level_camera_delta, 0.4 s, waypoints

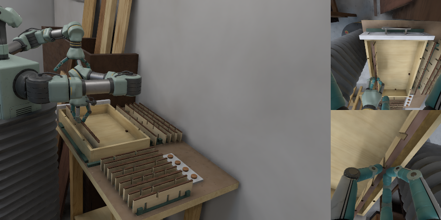R -366 620 1314, 3 100 -1, -82 2 -56, 5, tips 0 -16 145, 5 6 142, -5 6 142. L -457 449 1560, 0 100 0, 43 0 90, 142, tips 0 109 127, 95 -55 129, -95 -55 129. Base. Camera 715, 4 37 93, 99 -11 0

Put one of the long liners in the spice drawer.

R499509500500500500506t500523486i480485483m520485483 L500500500500500500500t500500500i501499499m499499499 B500500500
